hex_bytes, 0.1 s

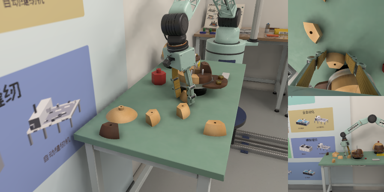R 176 481 1007, 17 98 10, -50 0 86, 81. Base. Camera 512, -1 43 90, 100 2 0

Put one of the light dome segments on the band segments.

8287E27F5800800800980800800800
